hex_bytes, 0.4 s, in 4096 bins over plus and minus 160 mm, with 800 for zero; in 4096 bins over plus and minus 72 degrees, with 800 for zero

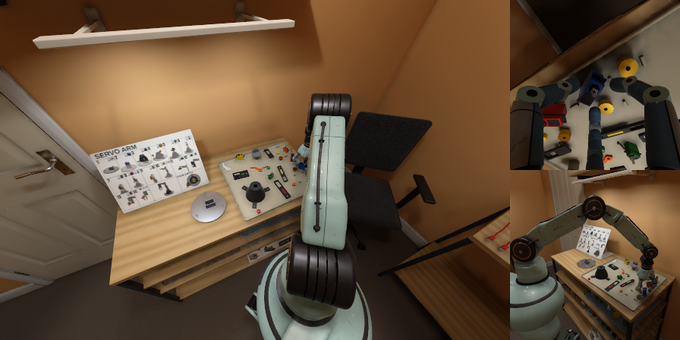R 276 709 679, 0 100 1, -60 0 -80, 46, tips 0 -31 146, 27 15 146, -27 15 146. Base. Head -48 48. Camera 1553, 0 74 67, 100 0 0

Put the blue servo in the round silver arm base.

7F280380F800800800BD38008428007C87DF8018367DF801800800800800800
